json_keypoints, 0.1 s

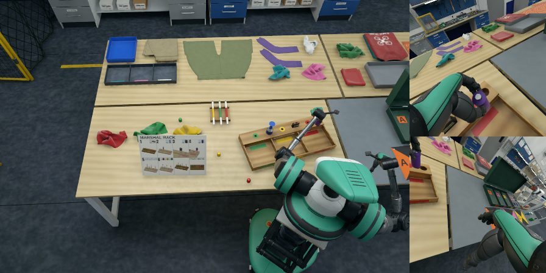R 451 -168 256, 0 0 -100, 100 0 0, 96, tips 15 -12 123, 21 106 124, 4 106 125, -13 107 122, -28 104 102. L 663 217 161, 17 -29 -94, -85 -52 1, 29, tips 15 -24 124, 24 -67 125, 6 -68 125, -10 -43 56, -22 -42 50. Base. Camera -719 202 1725, 44 31 -84, 58 -81 0
{"right": {"points": [450.8, -167.6, 376.2, 392.9, -167.7, 256.1, 508.9, -167.8, 256.2], "thumb": [14.9, -12.0, 123.1], "index": [21.1, 105.6, 124.2], "middle": [3.9, 106.2, 125.3], "ring": [-12.5, 106.7, 121.6], "little": [-28.2, 104.4, 102.2]}, "left": {"points": [642.3, 252.3, 273.9, 642.0, 204.6, 161.1, 683.8, 230.0, 160.9], "thumb": [15.4, -23.7, 124.1], "index": [24.0, -67.4, 125.3], "middle": [6.5, -67.7, 124.9], "ring": [-10.4, -42.9, 55.8], "little": [-21.9, -41.8, 50.5]}, "base": [0.0, 0.0, 0.000]}

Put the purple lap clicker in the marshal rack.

{"right": {"points": [450.8, -167.8, 376.2, 392.8, -167.8, 256.2, 508.8, -167.8, 256.2]}, "left": {"points": [681.9, 254.0, 265.5, 690.1, 210.9, 152.5, 718.8, 229.7, 152.6], "thumb": [17.2, -40.6, 120.0], "index": [22.8, -59.0, 123.2], "middle": [6.2, -59.3, 121.9], "ring": [-10.1, -42.4, 56.0], "little": [-21.2, -41.0, 51.1]}}
